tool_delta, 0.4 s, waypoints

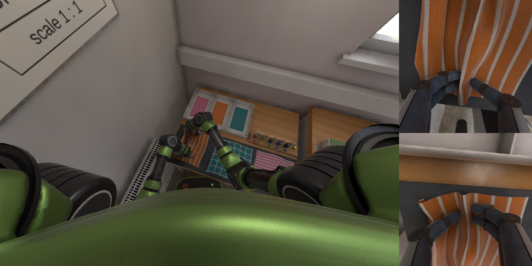R -41 862 382, 1 100 0, 99 -1 -17, 19, tips 0 -19 144, 12 18 145, -12 18 145. L -92 861 219, -1 100 0, 96 1 -27, 18, tips 0 16 143, 12 -17 145, -12 -21 146. Base. Head -3 66. Camera 877, 0 91 41, 100 0 0

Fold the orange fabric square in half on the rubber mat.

R499502503499500500493t500504500i500497500m500498500 L500500503499500500493t500498500i500502500m500507499 B500500500 E500499
